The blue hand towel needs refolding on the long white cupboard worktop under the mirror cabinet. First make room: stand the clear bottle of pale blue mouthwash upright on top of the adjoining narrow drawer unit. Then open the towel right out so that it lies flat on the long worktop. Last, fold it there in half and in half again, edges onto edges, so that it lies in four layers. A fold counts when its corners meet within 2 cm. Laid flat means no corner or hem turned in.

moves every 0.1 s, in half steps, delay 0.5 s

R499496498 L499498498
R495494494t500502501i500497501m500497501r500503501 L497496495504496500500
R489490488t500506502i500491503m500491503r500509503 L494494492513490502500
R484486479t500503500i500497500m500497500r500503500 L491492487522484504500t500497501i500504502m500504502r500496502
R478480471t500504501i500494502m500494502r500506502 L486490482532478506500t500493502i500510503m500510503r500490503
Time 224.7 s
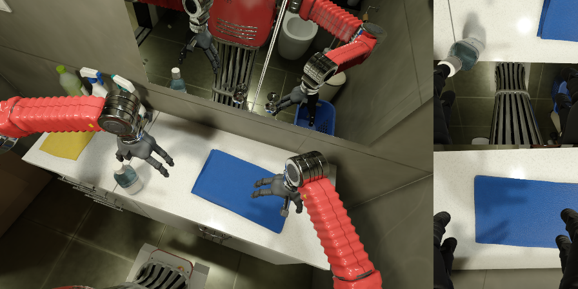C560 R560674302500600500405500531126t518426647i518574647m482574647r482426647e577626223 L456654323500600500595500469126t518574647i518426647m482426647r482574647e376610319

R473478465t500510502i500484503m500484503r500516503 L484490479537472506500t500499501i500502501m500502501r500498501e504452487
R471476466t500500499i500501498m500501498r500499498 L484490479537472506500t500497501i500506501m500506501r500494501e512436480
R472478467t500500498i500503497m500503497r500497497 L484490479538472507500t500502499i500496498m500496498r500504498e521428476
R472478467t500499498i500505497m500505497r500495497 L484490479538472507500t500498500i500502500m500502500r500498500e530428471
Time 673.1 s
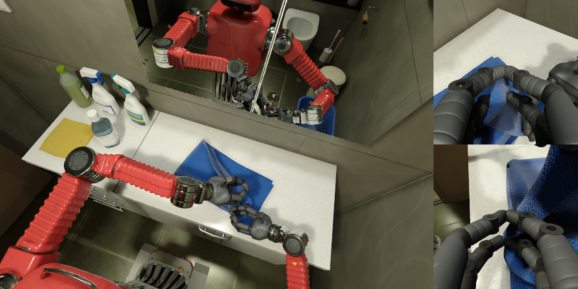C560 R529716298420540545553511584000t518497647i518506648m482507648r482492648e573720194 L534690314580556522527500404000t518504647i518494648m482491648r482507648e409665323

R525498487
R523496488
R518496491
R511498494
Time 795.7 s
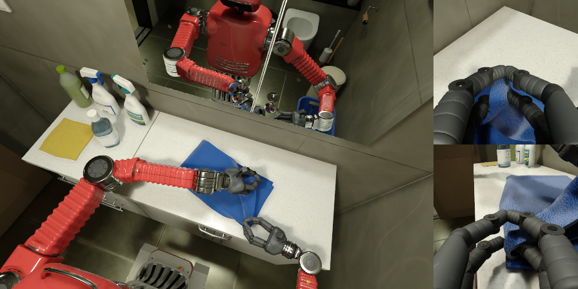C560 R542718289417519552554503584000t518497647i518507648m482508645r482492645e568724181 L548701326580556522527499404000t519504647i518494648m482492647r482508648e419674320

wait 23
R500498496 L498498496
R500498491 L497500495
R500500487 L497502495
R501500484t500527483 L496502493
R498502488t500519488i500471481m500475486r500525486
R497498490t500507495i500486492m500487495r500513495
R496498493t500494499i500502498m500501501r500500501
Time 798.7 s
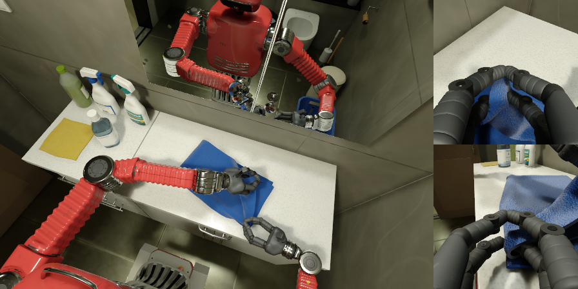C560 R542718288417519552554503584000t518497647i518507648m482508645r482492645e568724181 L548701326580556522527499404000t519504647i518494648m482492647r482508648e419674320

R496498493t500496500i500500499m500499501r500502501
R496498493t500495500i500503500m500502501r500498501
R496498493i500502500r500499500
R497498495t500495500i500505500m500504500r500495500e501496493
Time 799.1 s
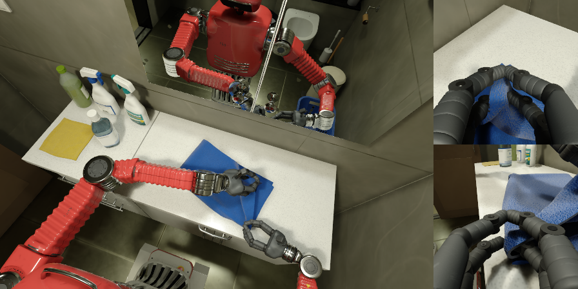C560 R541718286417519552554503584000t518497647i518507648m482508645r482492645e567725179 L547702325580556522527499404000t519504647i518494648m482492647r482508648e419674320

R499498494t500499500i500501500m500501499r500499500e501494493
R506498490t500497500i500504500m500503499r500497500
R511498487t500499500i500502500m500501499r500499500
R519500484t500495500i500505500m500504499r500496500
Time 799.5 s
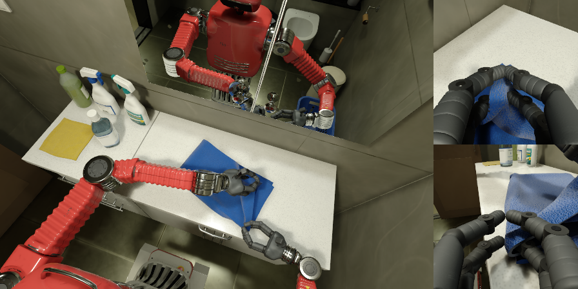C560 R541718285417519552554503584001t518491647i518508647m482510647r482491647e567725178 L547702325580556522527499404000t519504647i518494648m482492647r482508648e419674320

R525498483t500499500i500502500m500500499r500499500
R531496482t500496500i500504500m500503499r500496500
R537492485t500498500i500502500m500500499r500498500
R543490500497500495500t500495500i500505500m500504499r500495500
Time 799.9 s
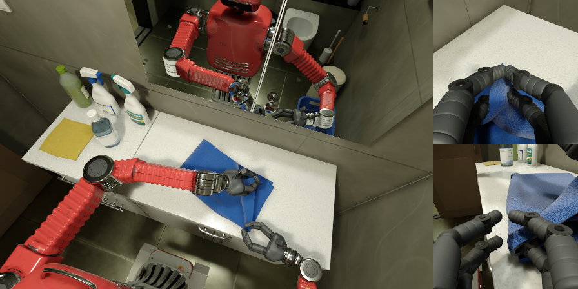C560 R541719283417519552554503584008t518488647i518512647m482515647r482488647e566725176 L547701325580556522527499404000t519504647i518494648m482492647r482508648e419674320

R549486520494502489500t500499500i500502500m500501500r500498500
R551484537493504486500t500496500i500504500m500503501r500496500
R552482543492504484500t500498500i500502500m500500501r500498500e540444542
R553482547491504482500t500495500i500505500m500504501r500495500
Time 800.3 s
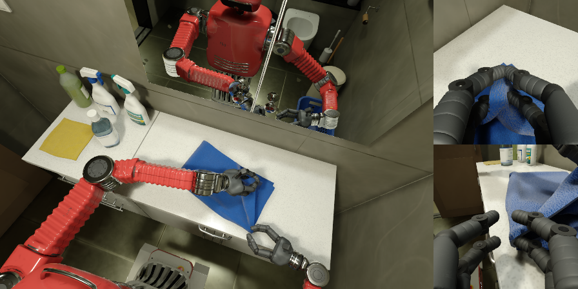C560 R547719280417519552554503584015t518485647i518516647m482518646r482485647e566724175 L547702325580556522527499404000t519504647i518494648m482492647r482508648e419674320

R555482546491506482500t500499500i500501500m500501500r500498500
R556482547491506482500t500496500i500504500m500504500r500496500
R554482548491506482500t500499500i500501500m500501500r500499500e512494570 L499498498
R545482551491506482500t500496500i500505500m500504500r500496500e506502576
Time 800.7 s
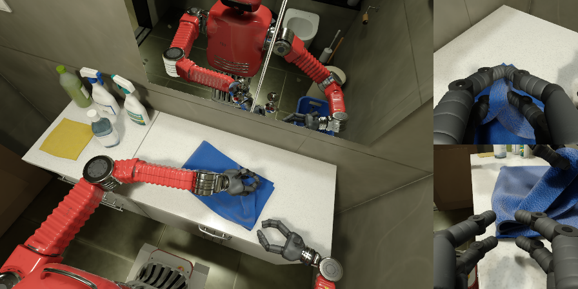C560 R556717284419526552555503584021t518482647i518519647m482520646r482482647e571718180 L547702325580556522527499404000t519504647i518494648m482492647r482508648e419674320

R533486555492506484500t500494500i500507500m500506500r500493500
R523488558492508484500i500506500
R516490561490508485500
R512492562490508485500
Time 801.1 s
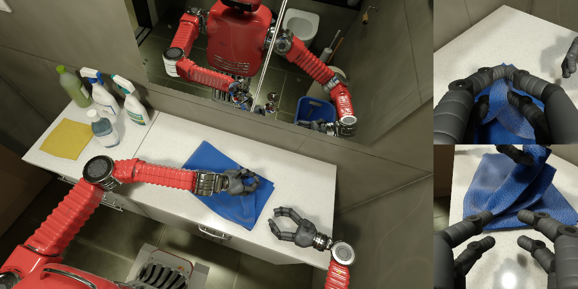C560 R570714295425541552558501582030t518477647i518523647m482523647r482477647e578708191 L547702325580556522527499404000t519504647i518494648m482492647r482508648e419674320

R510492558491508487500
R507494539494506492500
R504494521497504495500
R501496506
